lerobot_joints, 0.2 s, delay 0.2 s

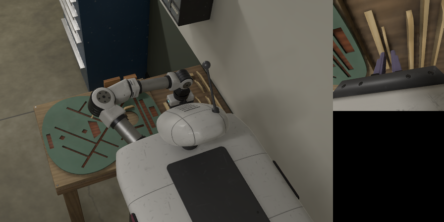R joints -32 108 90 122 74 81 -88, 590 -207 20, 0 0 -100, -1 -100 0, 15. Torso joints 580. Base. Camera -342 364 1404, 54 -30 -78, -40 -91 7
{"j1.pos": -31.7, "j2.pos": 108.1, "j3.pos": 89.6, "j4.pos": 121.8, "j5.pos": 74.2, "j6.pos": 80.9, "j7.pos": -88.1, "grip.pos": 13, "t1.pos": 579.8, "forward.pos": 0.0, "left.pos": 0.0, "turn_left.pos": 0.0}

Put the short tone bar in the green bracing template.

{"j1.pos": -31.6, "j2.pos": 107.9, "j3.pos": 89.9, "j4.pos": 121.9, "j5.pos": 74.5, "j6.pos": 80.6, "j7.pos": -88.2, "grip.pos": 13, "t1.pos": 579.8, "forward.pos": 0.0, "left.pos": 0.0, "turn_left.pos": 0.0}
